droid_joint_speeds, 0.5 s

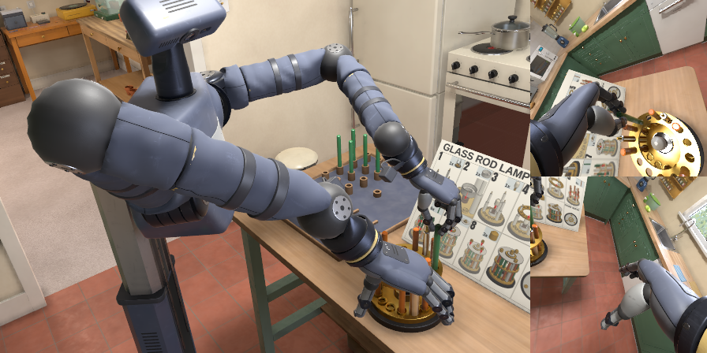R joints 6 134 -21 133 84 -22 51, 414 -372 340, 0 0 -100, 100 0 0, 96, tips 15 -12 123, 21 106 124, 4 106 125, -13 107 122, -28 104 102. L joints 95 18 -107 96 -123 54 -112, 567 -34 230, 2 0 -100, -90 43 -2, 5, tips 16 -35 124, 23 -56 125, 7 -56 125, -10 -43 56, -22 -42 51. Torso joints 785. Base. Camera 287 -917 892, -8 87 -49, 99 3 -11

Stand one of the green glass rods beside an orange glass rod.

[0.00, 0.00, 0.00, 0.00, 0.00, 0.00, 0.00, 0.00, 0.000, 0.000, 0.000, 0.000, 0.000, 0.000, 0.000, 0.000, 0.000, 0.000, 0.000, 0.000, 0.000, 0.000, 0.000, -0.11, -0.02, -0.05, -0.05, -0.13, -0.06, 0.05, 1.00, 0.000, 0.000, 0.000, 0.000, 0.000, 0.000, 0.000, 0.000, 0.000, 0.000, 0.000, 0.000, 0.000, 0.000, 0.000, 0.000, 0.000, 0.000, 0.000]
